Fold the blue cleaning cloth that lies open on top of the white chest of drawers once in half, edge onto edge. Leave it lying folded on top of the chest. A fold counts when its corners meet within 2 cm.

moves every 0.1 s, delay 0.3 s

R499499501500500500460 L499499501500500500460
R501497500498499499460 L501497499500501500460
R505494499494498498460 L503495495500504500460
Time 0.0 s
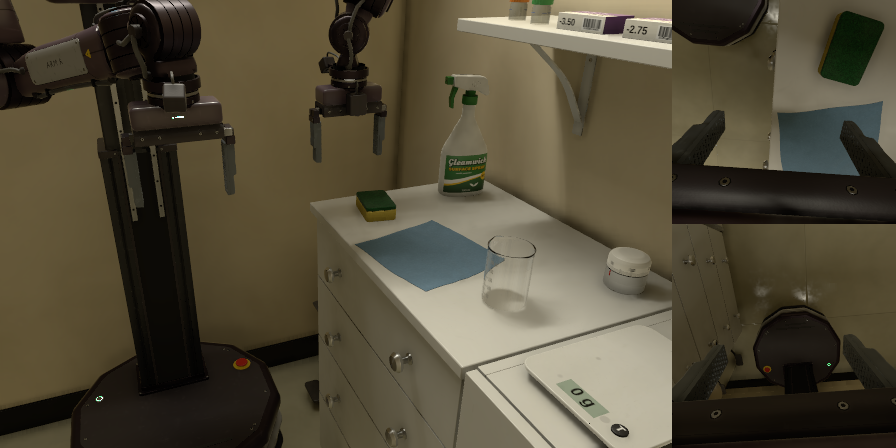C526 R450574423500600500407500462110e375541468 L507582494500600500593500538110e525482559

R510490499489496496500 L506493492500507500500
R514487498485495495460 L509490489500508499460e511474479
R514486497484494495460 L509489488500509499460e512463472
R514486496483494495460 L509489487500510500460e509466473
R514486496483494495469 L509489486499510500468e504475481
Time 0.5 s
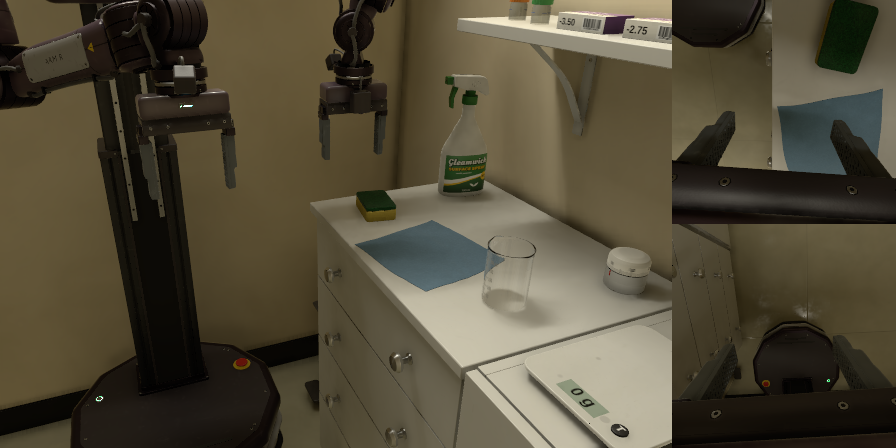C526 R454570423504599488409499458083e373541466 L509580491500600500595500531084e527479556

R514487496484494494500 L509488487499509500500e502483485
R514488496485493492500 L509488488500509500500e502486487
R513490495487493490500 L508488489500510500500e501487486
R511492495490492487500 L509488489500510499500
R510494494493492485500 L509488489500509499500
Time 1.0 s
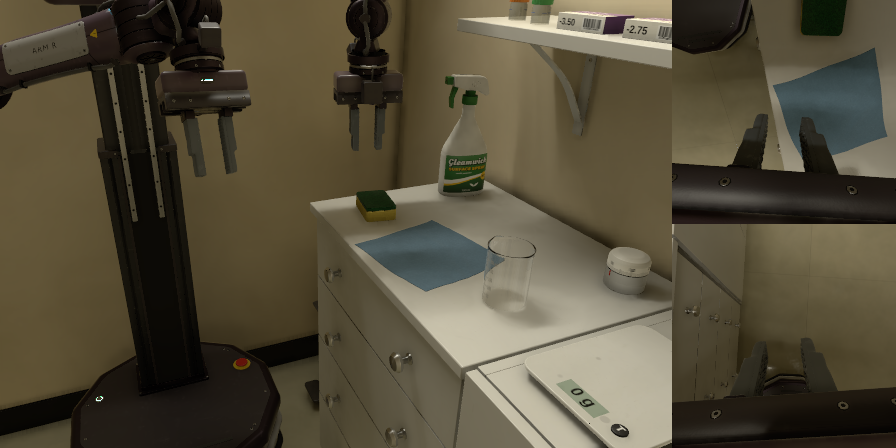C526 R463563420518589459414493449031e367538454 L516574483501600500599500513030e531464544

R509496495495491484500 L508487490499509500500
R507498496498491484500 L508487491500509500500
R506498497500490484500 L508487492500510499500
R506498498501490484500 L508487492500510499500
R506498499502489485500e490507524 L508486492500509500500
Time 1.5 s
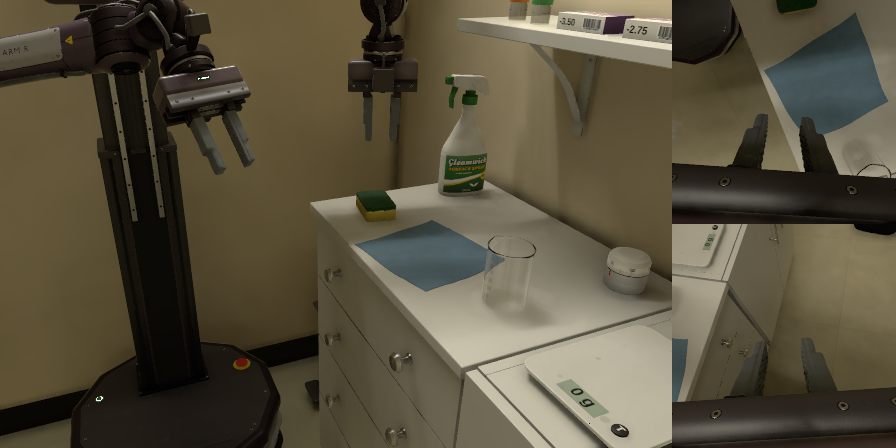C526 R470560417547574451423507436031e357537448 L521568477501600499600499494030e531458539

R507497501502488486500e493504517 L507486493500509500500
R507497504502487487500 L507486494500510500500
R508495508502486488500 L507485495500510499500
R510492513501485490500 L506484496499509499500
R512489517500484492500 L505483497499509500500
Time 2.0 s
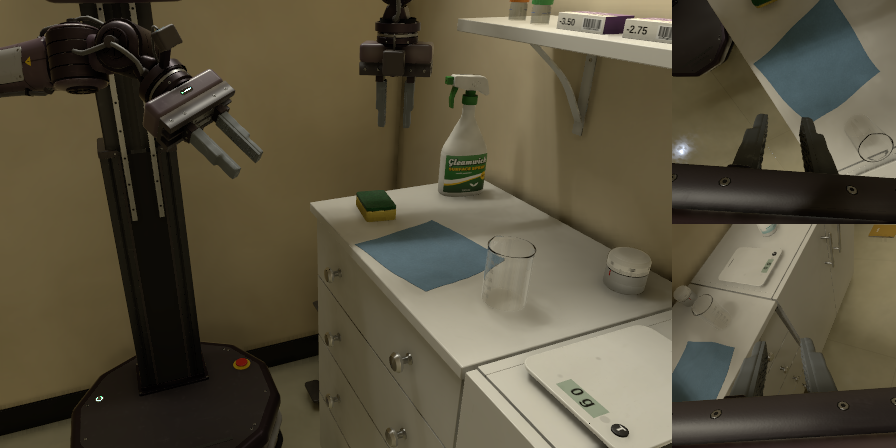C526 R474559416574558467443529423031e349542462 L526561472501600499597499476030e531453536

R514486521498483495500 L505483498500509500500
R516484524496482498500 L505483499500510499500
R517483526494482500500 L505483499500510499500e499497502
R518482529493482501500 L504482500500509500500
R518481532493483502500 L503481501500509500500
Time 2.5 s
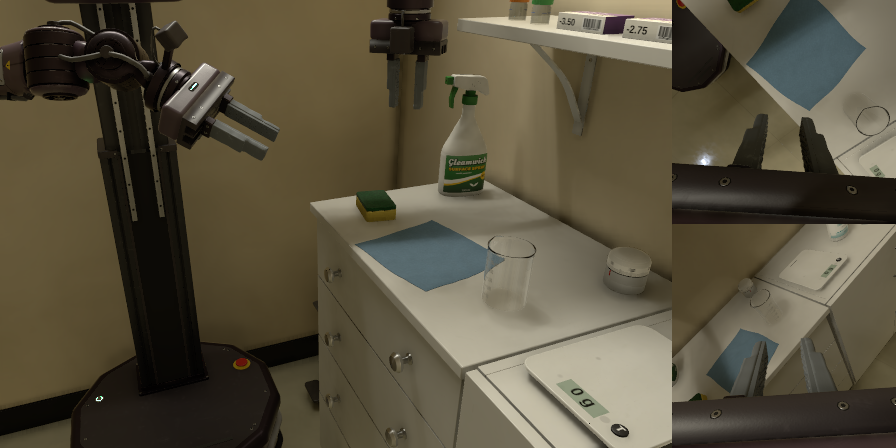C526 R481554425588546492474534410031e350542461 L530552470501600498591498458030e530450537

R518480533492484503500 L503481502500510499500e496489501
R518479534492484504500 L503481503500510499500e495487501
R519479534492484505500 L503480503500509500500e495487502
R519478534491484505500 L503479504500509500500e493483501
R520477536491485504500 L503479504500509499500e493482502
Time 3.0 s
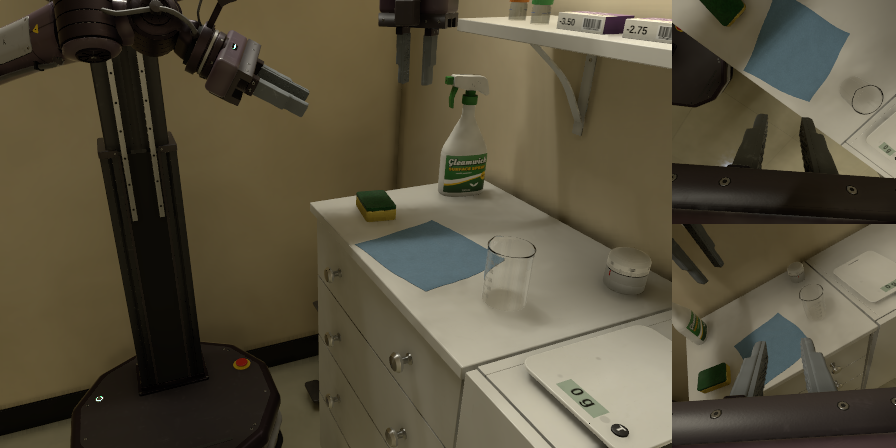C526 R492544442586550514504521402031e362538451 L533542470502600498581497442030e528448540

R520477537491485504500 L502480505500510500500e492483502
R520476538491484505500e545467489 L501480505500510500500e490480501
R521475539492484505500e544456483 L502479505500509499500e490481502
R521474540492484504500e541447481 L502478505500509499500
R518477535493486503500e535447486 L501481505500508500500
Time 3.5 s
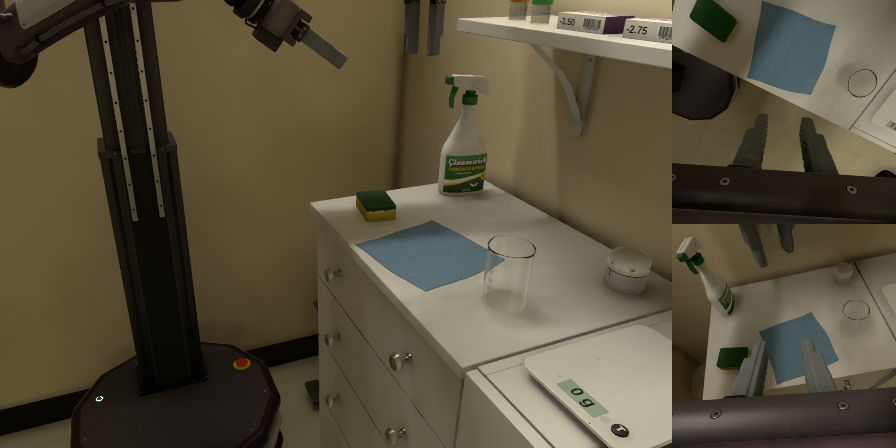C526 R504532462574561529532506406031e383527444 L535531471502600497569497428030e525439543

R514480529495489502500e528453493 L501484505500507500500
R509487519497493501500e518468498 L500489503500505500500
R502494508e508486500
hold
hold
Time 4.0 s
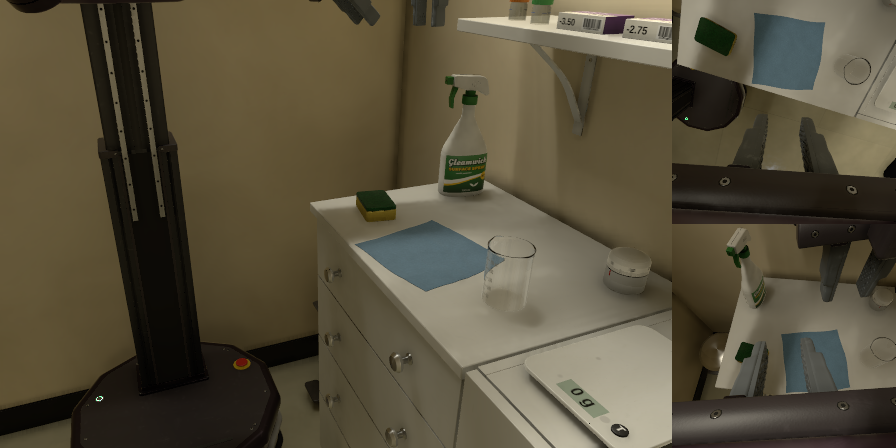C526 R514521480562569537554497416031e404501437 L537522473502600497558496418030e520433546

L498499501
hold
hold
R498499502
hold
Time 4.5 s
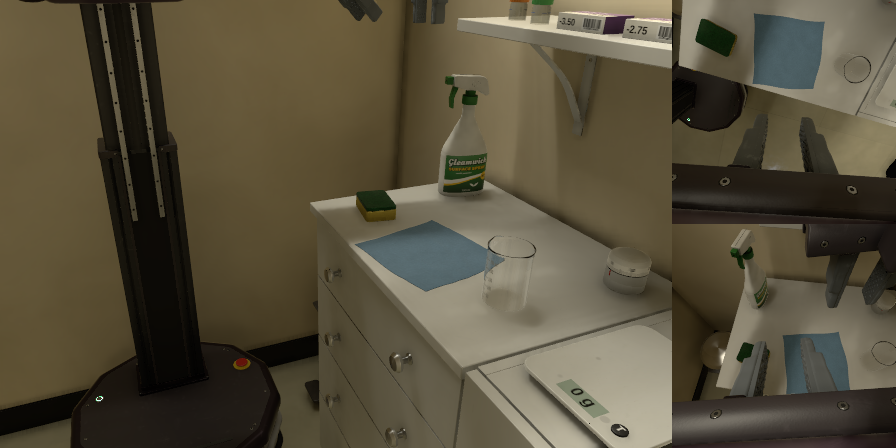C526 R515520481561569538556496417031e405497437 L537521473502600497556497418030e520432546

R497499501
hold
hold
hold
R498501501 L498501501
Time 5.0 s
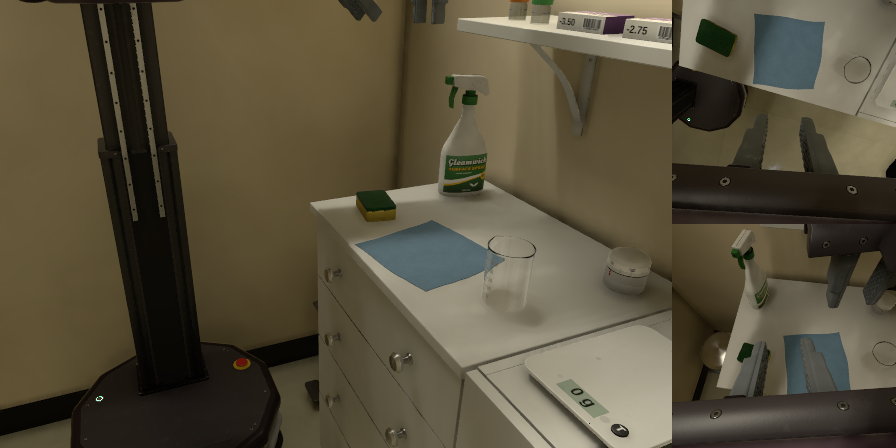C526 R515519482561569538556496417031e405498437 L537521473502600497557497418030e520432546

R498504501e502504501 L498504501e501505497
R498508500e502508501 L498508501e500510497
R499511500e503511501 L499511501e500513497
R499514501e502514501 L499514501e500516497
R498518501e502518501 L498518501e501519497
R498521501e501520501 L498521501e501521497
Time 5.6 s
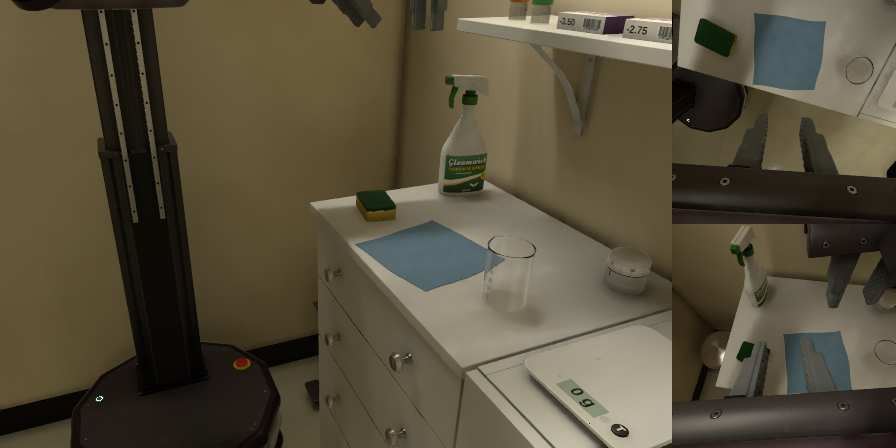C526 R514523482561569538556496417031e405500437 L537524473502600497557497418030e520434546

R498524501e501521501 L498524501e502522497
R498524501e501521501 L499524501e502522497
R498522500e501520501 L499522501e502522497
R498519500e502519501 L498519501e501521497
R498518501e502518501 L498518501e500520498
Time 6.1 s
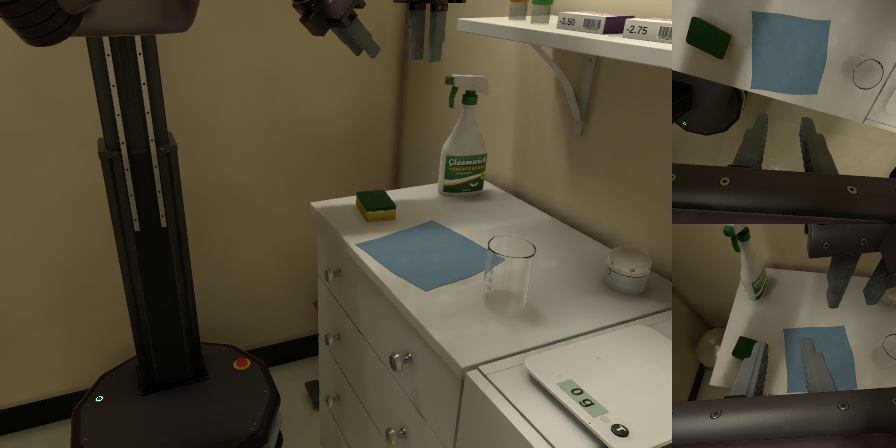C526 R514535482561569538556497417031e405511437 L537537474502600497557497418030e520445546

R498518501e502518501 L498518501e501520497
R499518501e502517501 L498517501e501519497
R499517500e502517501 L499517500e500518497
R498518501e502518501 L499519500e501520497
R498519501e502518501 L498519501e501520498
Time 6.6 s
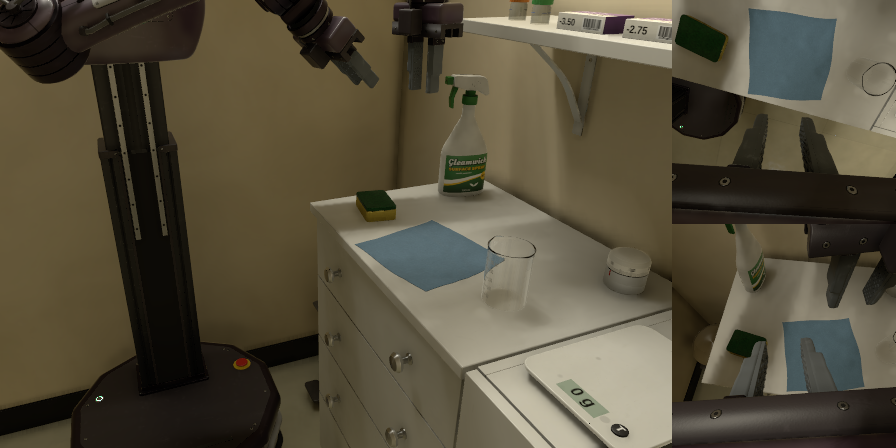C526 R514546482561569538556496417031e405523437 L537548474502600497557497418030e520457546

R499518500e502518501 L498517501e500519498
R498519500e502519501 L499519501e501520498
R498519501e502519501 L499519501e501520498
R499519501e502518501 L498518501e501520498
R499518501e502518501 L498518501e501519498
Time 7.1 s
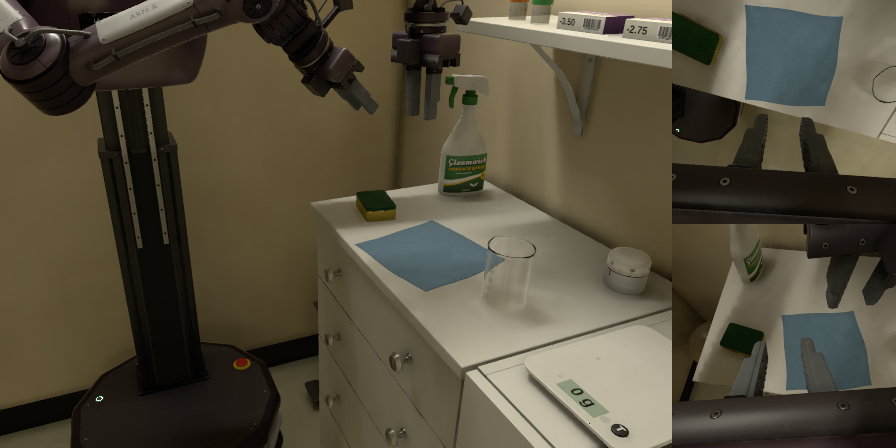C526 R515557482561569538556496417031e405533437 L537559473502600497557496418030e520467546

R498518501e502518501 L499518501e501519498
R498518501e502518501 L499518501e500519497
R498519500e502519501 L498519501e501520497
R498519500e501518501 L498519501e501520498
R499518501e502517501 L499518501e501519498
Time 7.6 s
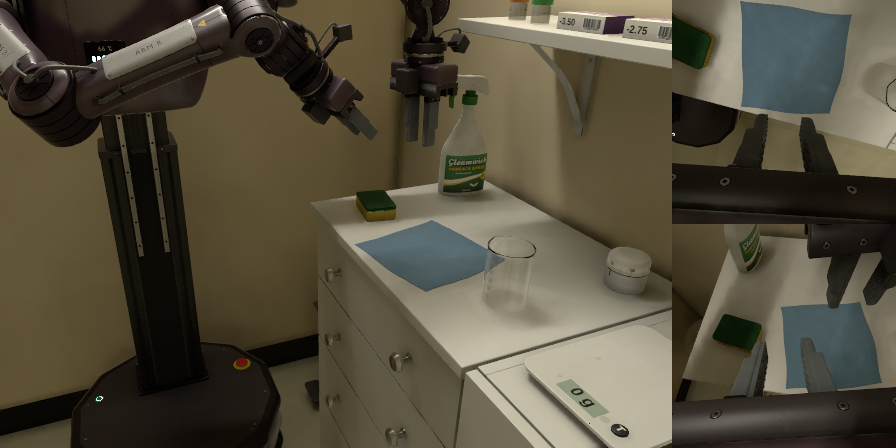C526 R514568482561569538556496417031e405544437 L537570473502600497557497418030e520479546

R499517501e502517501 L499517501e500519498
R498518501e502518501 L499518501e500520498
R498520500e501519501 L498519500e501520497
R499518500e501518501 L498518500e501519497
R499517501e502517501 L499517501e501519498
